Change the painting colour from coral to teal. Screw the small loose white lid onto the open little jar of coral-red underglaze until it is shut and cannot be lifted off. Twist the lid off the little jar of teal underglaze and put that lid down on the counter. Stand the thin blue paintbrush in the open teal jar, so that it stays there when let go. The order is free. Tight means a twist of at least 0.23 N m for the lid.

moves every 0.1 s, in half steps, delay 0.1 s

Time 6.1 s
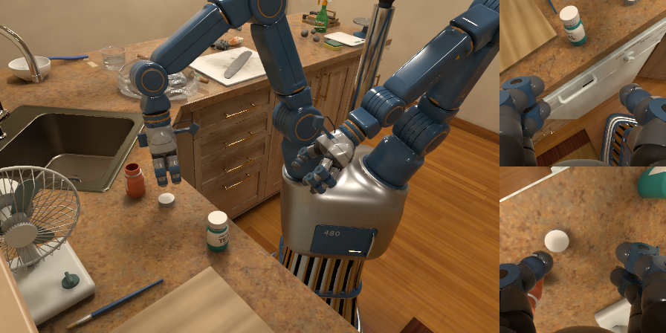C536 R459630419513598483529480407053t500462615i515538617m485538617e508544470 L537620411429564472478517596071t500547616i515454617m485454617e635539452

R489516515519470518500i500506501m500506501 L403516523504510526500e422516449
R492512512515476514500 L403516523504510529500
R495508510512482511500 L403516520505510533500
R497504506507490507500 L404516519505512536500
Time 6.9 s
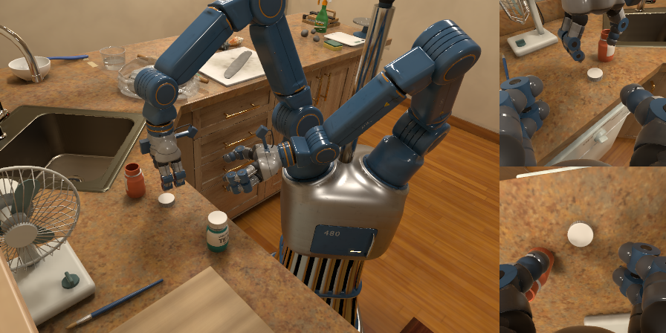C536 R456633422500600500554500416065t500456616i515543618m485543618e508544469 L496627420404527491491501600073t500548616i515453617m485453617e601553427

L469504504501506516500
L487502501500502508500
hold
hold
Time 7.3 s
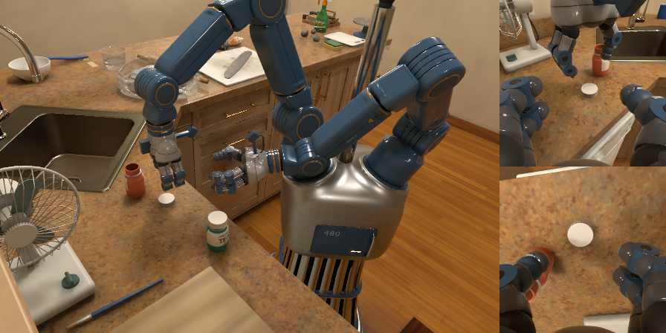C536 R456633422500600500554500416065t500456616i515543618m485543618e508544469 L490628422402517494494500600073t500548616i515453617m485453617e594560421

hold
R501506501t500504501i500495500m500495500
R501516501t500507499i500495499m500495499
R500528503t500502500i500498500m500498500
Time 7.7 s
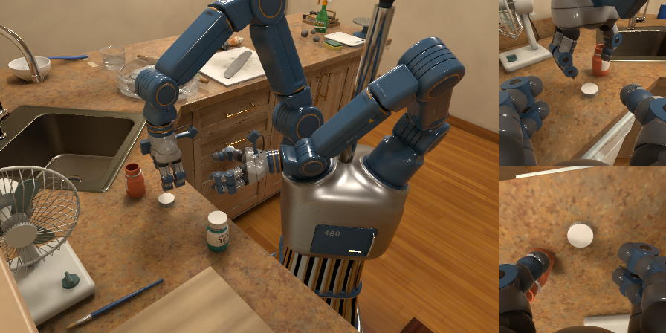C536 R456634423500600500554500416062t500457616i515542618m485542618e508544469 L490628422402517494494500600073t500548616i515453617m485453617e593560421

R496540504t500505499i500496499m500496499
R496552504t500512497i500490498m500490498
R497558506t500500501i500499500m500499500
R497554506t500497501
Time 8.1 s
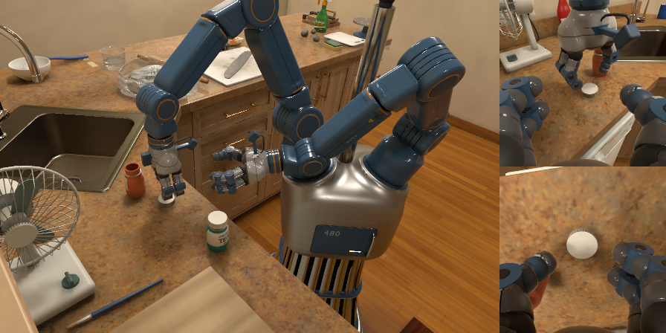C536 R456646423500600500554500416046t500466614i515535616m485535616e502547466 L490628422402517494494500600073t500548616i515453617m485453617e593560421

R498546504
R500534503
R501522501
R500512500
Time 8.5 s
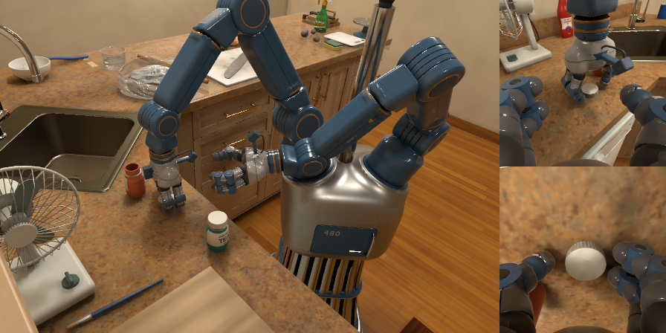C536 R455653424500600500554500416055t500461616i515538617m485538617e499549464 L490628422402517494494500600073t500548616i515453617m485453617e593560421

R500508500
hold
L497500500
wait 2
R500502500t500502500i500498500m500498500
R501498501t500505500i500495500m500495500
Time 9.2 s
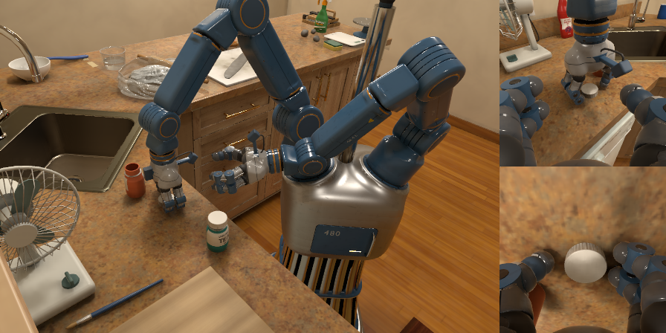C536 R455654424500600500553500415055t500460616i515538617m485538617e498549464 L490628422402517494494500600073t500548616i515453617m485453617e593560421

hold
Rt500505500i500496500m500495500
Rt500505500i500496500m500495500
Rt500505500i500496500m500495500
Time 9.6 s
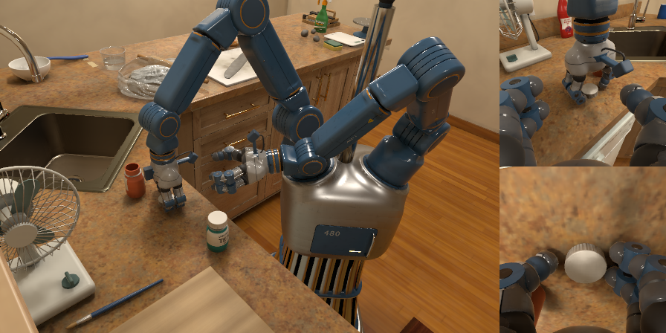C536 R456654424500600500554500416047t500465616i515534617m485534617e499549464 L490628422402517494494500600073t500548616i515453617m485453617e593560422

Rt500505500i500496500m500496500
Rt500505500i500496500m500495500
Rt500504500i500496500m500495500
Rt500499500i500496500m500501500
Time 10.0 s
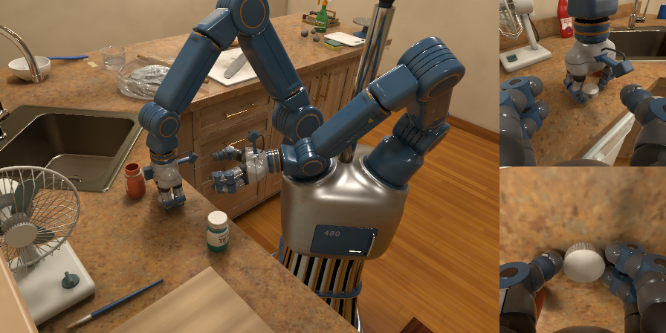C536 R455654424500600500554500416037t500470616i515530617m485530617e499549464 L490628422402517494494500600073t500548616i515453617m485453617e593560421

Rt500499500i500496500m500501500
Ri500496501
Ri500496500
Ri500495500
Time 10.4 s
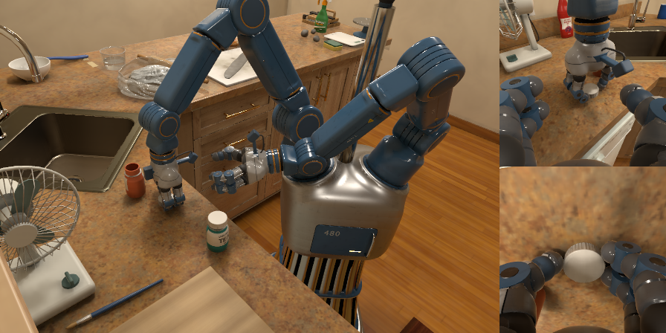C536 R455653424500600500554500416036t500469616i515526617m485530618e499549464 L490628422402517494494500600073t500548616i515453617m485453617e593560422

Rt500504499i500497499m500496499
Rt500510496i500494497m500492497
Rt500513495i500492496m500490497
Rt500513494i500490495m500490496
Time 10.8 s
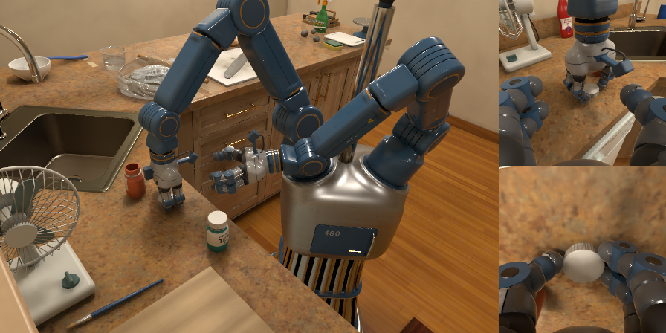C536 R455653424500600500554500416033t500471616i515524617m485529617e499549464 L490628422402517494494500600073t500548616i515453617m485453617e593560422

Rt500514493i499488494m501488495
R500498500t500515493m501486495
R500492500i498488494
R500484500m502486494
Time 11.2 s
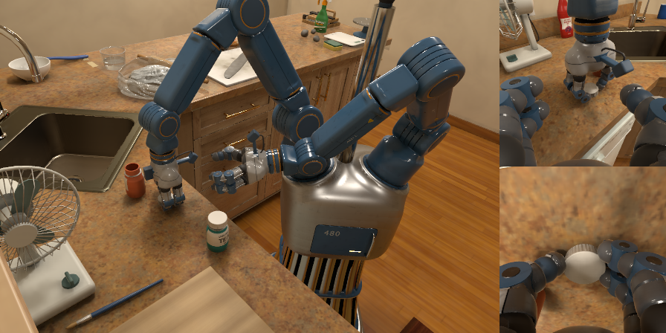C536 R455653424500600500554500416030t500473615i516523616m484528617e499549464 L490628422402517494494500600073t500548616i515453617m485453617e593560422

R499468501500498500500 L500498500
R496450501500496500500
R491430502500494500500 L499498501
R484414503500490500500i497490495m505486494 L494502503
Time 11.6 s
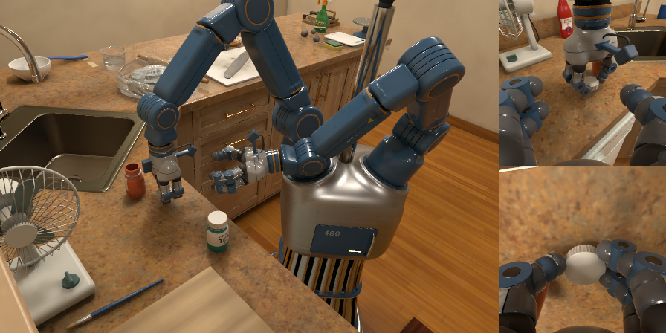C536 R455647424500600500555500416029t500473614i516522616m482528617e502547466 L490628421402517494494500600073t500548616i515453617m485453617e593560422

R477406504501486499500t500516492i496488494m505484493 L477508507500502500500
R469406504501484499500t500518490i496486493m505482491 L457514512501504501500
R454422506500482500500t500520489i496485492m505480490 L435524518500504503500
R439444510500482500500 L418530523499504501500
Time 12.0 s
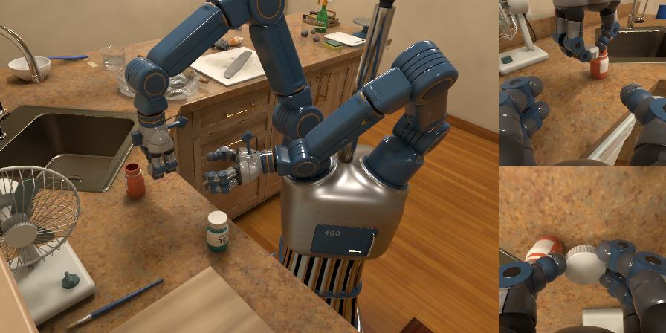C536 R450627425500600500563500422029t500473614i516521616m483528617e507544469 L485630423402517495495500600073t500549616i515453617m485453617e589563421

R427468512501484499500m506480491 L407534525499504501500e427554515
R424488512500488500500m506480490 L404536525500504503500e427560517
R440498511500492500500 L412534522501504501500e435560518
R463500507500494500500t500517492i495488495m507482492 L424528520501504501500e447556516
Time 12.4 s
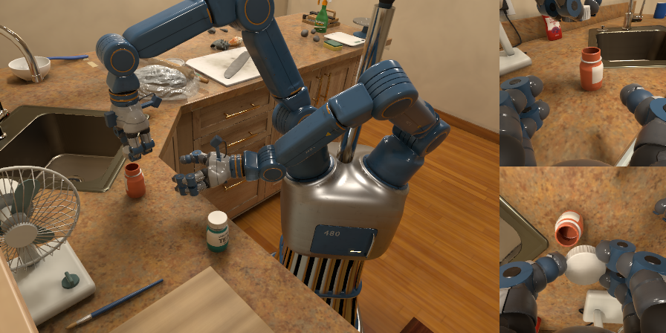C536 R435618427500600500571500430028t500474614i517521616m483528617e500548466 L465637428401515498498500600073t500549616i515453617m485453617e574575423

R483498505t500513494i494491496m507485494 L447520516500504503500e463544512
L466512510
R500500500501500501500m508485493 L484504503
hold
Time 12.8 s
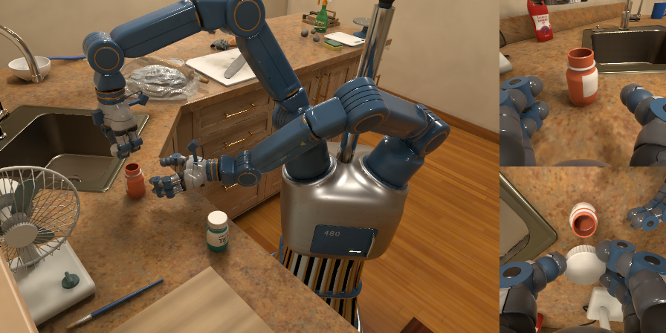C536 R430618428501600500573500432029t500473615i516521616m483529617e497550464 L452642431401514501501500600073t500549616i515453617m485453617e565585426

L500500500
L500500500
Lt500498500i500502500m500502500
Ri493491496m508484493 L494502500
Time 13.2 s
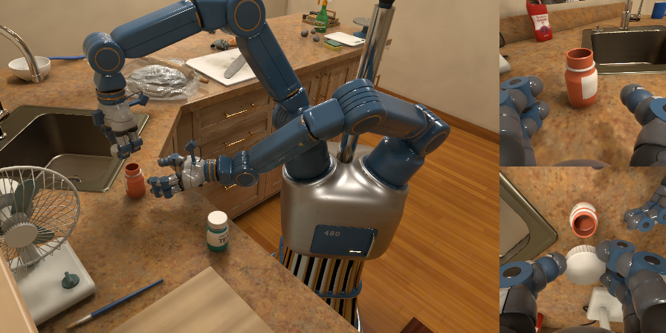C536 R430618428500600501573500432029t500473615i516521616m483529617e497550464 L452642431401514501501500600073t500549616i515453617m485453617e565585426

L487506501t500490499i500508499m500508499
L476510500t500497500i500503500m500503500
L465516500t500491499i500507500m500507500
Ri492491495m509484493 L455520500t500502500i500499500m500499500
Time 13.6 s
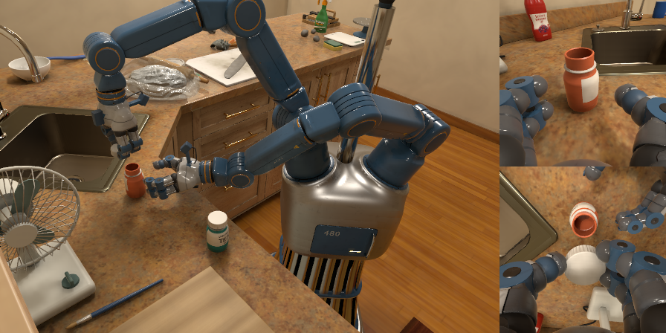C536 R430618428500600500573500432029t500473615i516521617m483529617e497550464 L447644431401514501501500600063t500543616i515458617m485458617e563588427

L452520500t500502500i500499500m500499500
L459514502
L469510501
L479506500
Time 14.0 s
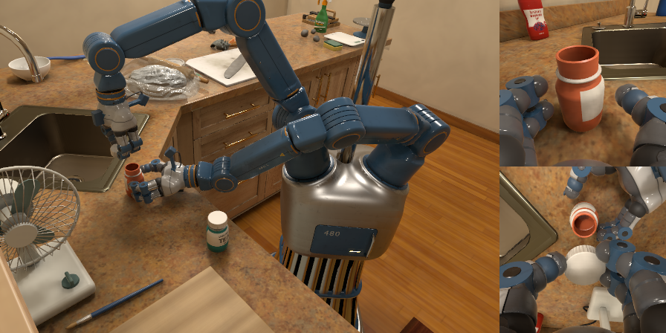C536 R430618428500600501573500432029t500473615i516521616m483529617e497550464 L438648431401514501501500600064t500544616i515458617m485458617e558598429

L489502499
Ri491491495m510484492 L496500501
hold
hold
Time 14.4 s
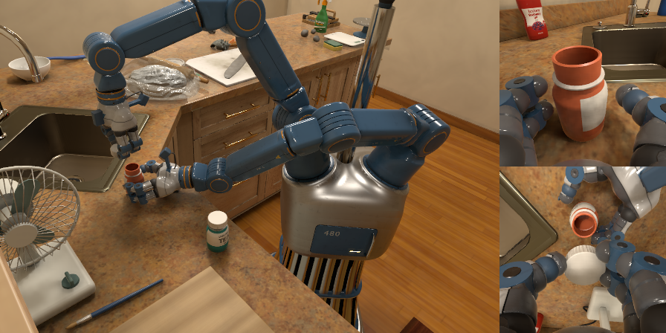C536 R430618428500600501573500432029t500473615i516521616m484529617e497550464 L435648431401514501501500600064t500544616i515457617m485457617e556601430

hold
Lt500495500i500505500m500505500
hold
Lt500495500i500505500m500505500
Lt500495500i500505500m500505500
Lt500495500i500505500m500505500
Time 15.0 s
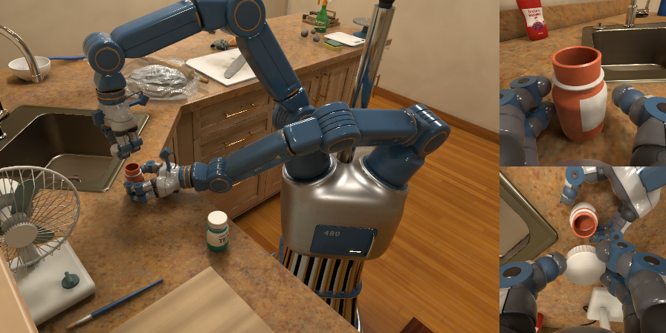C536 R430618428500600501573500432029t500473615i516521616m484529617e497550464 L435648431401514501501500600056t500540616i515462617m485462617e556601431

Lt500495500i500505500m500505500
Ri490491495m511484492 Lt500495500i500505500m500505500
Lt500495500i500505500m500505500
Lt500499500i500501500m500501500
Lt500492497i500506498m500507498
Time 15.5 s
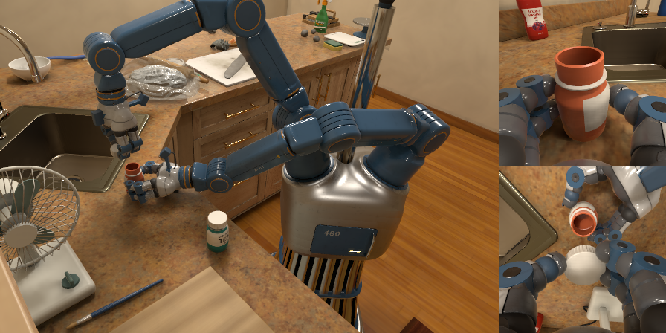C536 R430618428500600501573500432029t500473615i516521616m484529617e497550464 L436648431401514501501500600046t500535616i515467618m485466618e556601430

Lt500482492i500513495m500514495
Lt500475488i500520492m500520492
L500500500t500477488m500520492
Lt500477489m500521492
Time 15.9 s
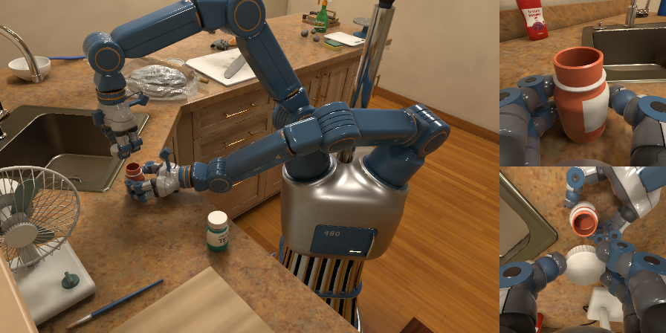C536 R430618428500600501573500432029t500473615i516521616m484529617e497550464 L435648431401514501501500600043t500532615i515468617m484467617e556601431

Ri489491495m511483491
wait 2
R504506504
R509516510
R513528518
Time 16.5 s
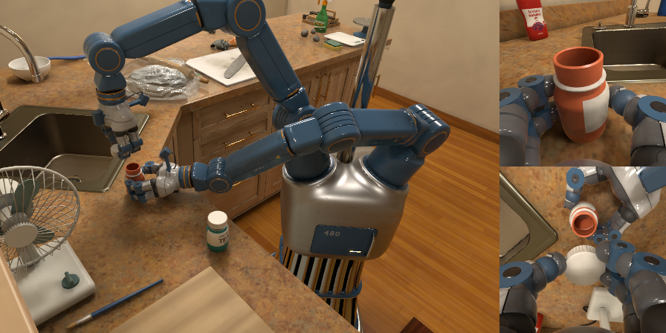C536 R430619428500600501573500432029t500473615i516521616m484529617e497550464 L435648431401514501501500600042t500532615i515468617m484467617e556601431

R516538521
R515540516
R511536512
R505528506
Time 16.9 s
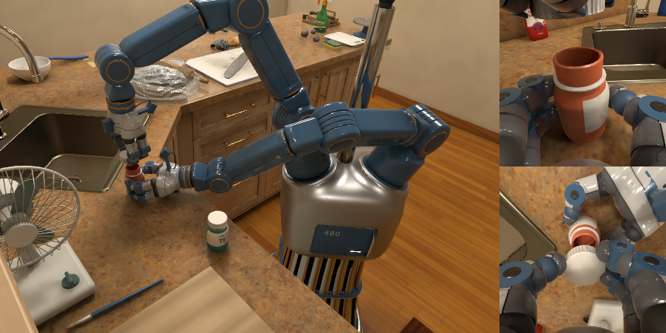C536 R433627432500600501573500432029t500473615i516521616m484529617e499549466 L435648431401514501501500600042t500532615i515468617m484467617e556601430

R501520501499498499500
R500514500499494499500
R500510500500490500500t500513494i488491495m512483491
R500508500500482500500
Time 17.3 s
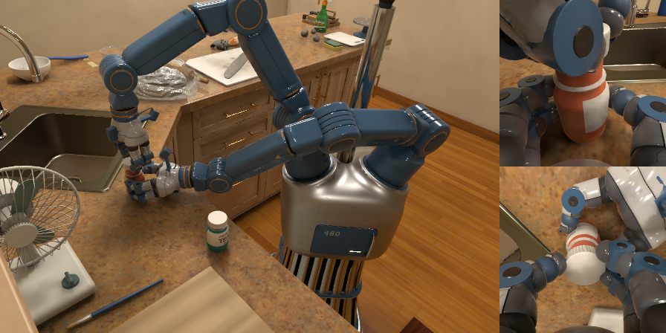C536 R434632433501600500575499434029t500473615i516521616m484529617e498549466 L435648431401514501501500600042t500532615i515468617m484467617e556601431

R499504499500476500500
R500502500499472501500
R501500501499472501500
R501500501500472500500 Lm501520492
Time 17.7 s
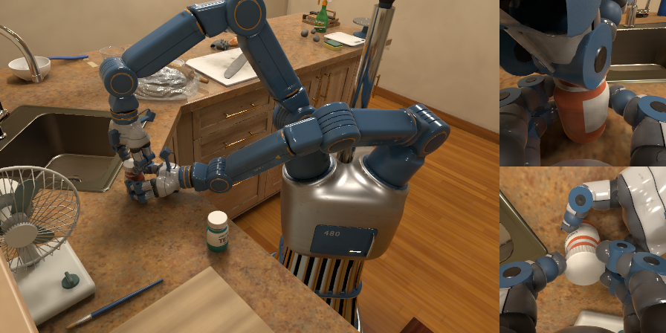C536 R434633433500600500585500447029t500473615i515521617m484529617e498549466 L435648431401514501501500600042t500532615i515468617m484467617e556601431

R500500503500472500500
R497500503500472500500
R497498500500472500500
R497500497500472500500
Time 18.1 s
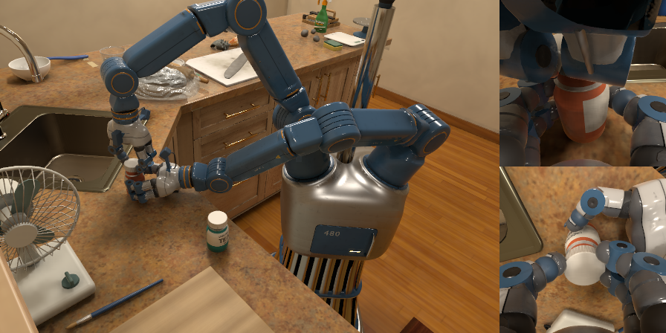C536 R434633433500600500594500466029t500473615i515521617m484529617e498549466 L435648431401514501501500600042t500532615i516468617m485467617e556601431

R497500497500472500500
R499500499500472500500
R501500499500472500500
R501502499500474500500
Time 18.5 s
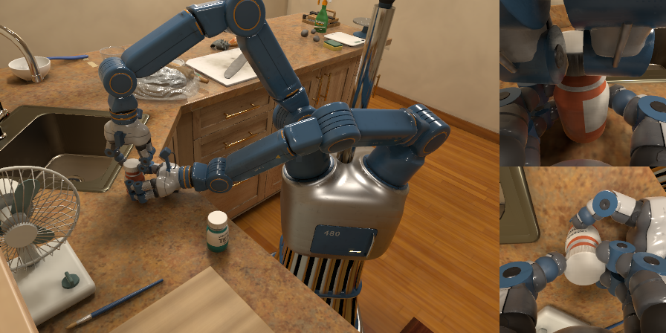C536 R433633433500600500599500487029t500473615i515521617m484529617e497550466 L435648431401514501501500600042t500532615i516468617m485467617e556601430

R500504500500476500500
R501506501500480500500
R501506501500486500500
R500504500500492500500i488492495m513483490
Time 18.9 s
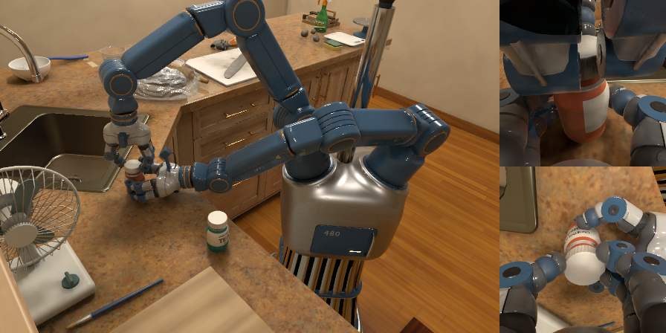C536 R434634433500600500600500506029t500473615i515521617m484529617e497550466 L435648431401514501501500600042t500532615i515468617m485467617e556601430

R500502500
Rt500515493i488491495m512482490 Li498519493
Rt500518491i489490494m511481489
Rt500521489i489487492m511478487
R500504500
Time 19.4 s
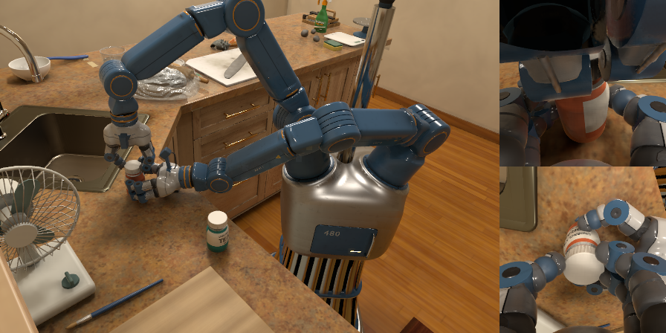C536 R434634433500600500600500509029t500472615i515521616m485528617e497550465 L436648431401514501501500600042t500532615i515468617m485467617e556601430

hold
R500504500m510478487
R500506500500504500500
R501506499500520500500
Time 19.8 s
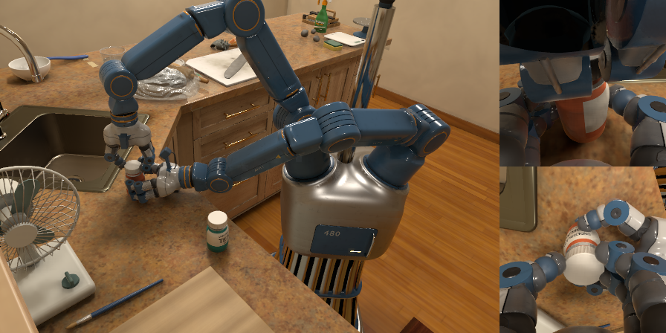C536 R433634433500600500600500509029t500473615i515520616m485528617e497550465 L436648431401514501501500600042t500532615i515468617m485467617e556601431

R501506499500538500500
R501506499500564500500
R501506499500584500500
R503506497500592500500
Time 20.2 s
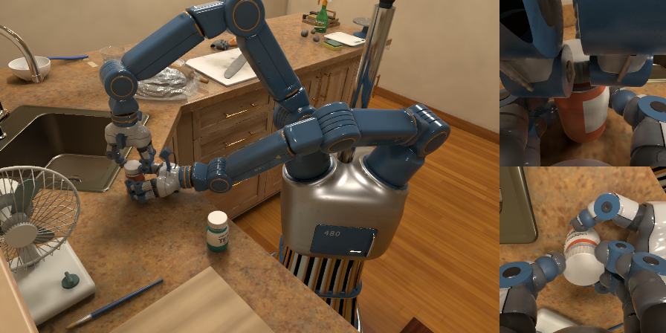C536 R434635433501600500596500472029t500473615i515520616m485528617e497550465 L435648431401514501501500600042t500532615i515468617m484467617e556602430

R503506497500596500500
R500504497501598501500
R500506497501598501500
R500506497500598500500
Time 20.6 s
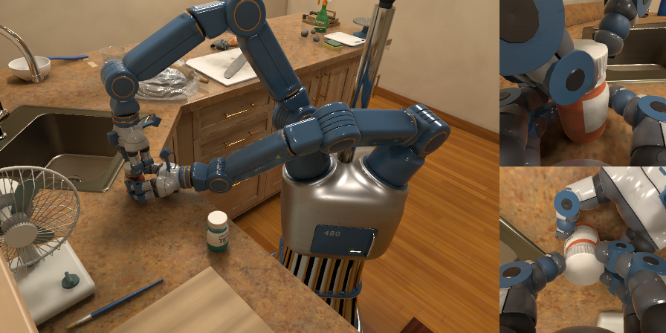C536 R435635432501600500562500421029t500473615i515520616m486528617e497550465 L435648431401514501501500600042t500532615i515468617m484467617e556602430

R499506499500598500500i489489493m509478487 Lm502520492
R496506498501596501500
R496506498501598501500
R496506498501598501500
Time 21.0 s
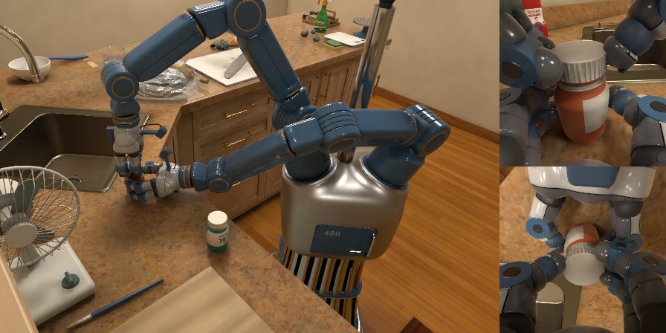C536 R435635432501600500494500400029t500473615i516520616m486528616e497550464 L435648431401514501501500600042t500532615i515468617m485467617e556602431

R496506501500598500500
R496506501500598500500
R494504503503598500500
R494504503503598500500
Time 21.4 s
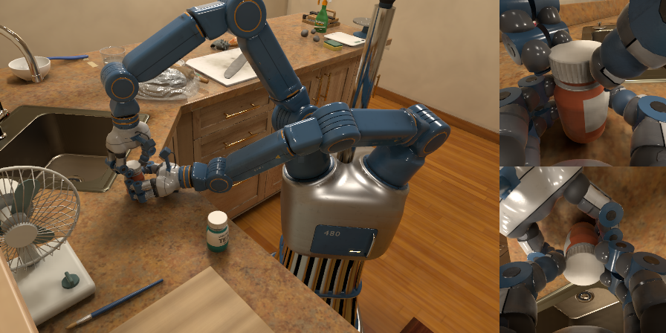C536 R435635431501600499429500430029t500472615i516520616m486528616e497550464 L435648431401514501501500600042t500533615i516468617m485467617e556602431

R494506503500598500500
R496506504500598500500
R496506504501598499500
R496504504501598499500i488489494m507478488
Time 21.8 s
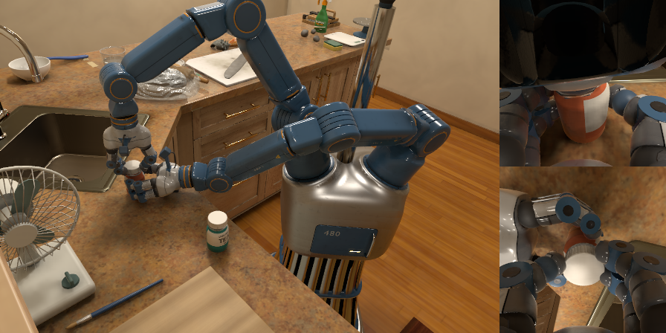C536 R434635430500600499400500495029t500472615i516520616m486528616e497550463 L435648432401514501501500600042t500533615i516469617m485467617e556602431

R497506506501596499500
R497506506501594499500
R498506507501590499500
R500506506501584499500
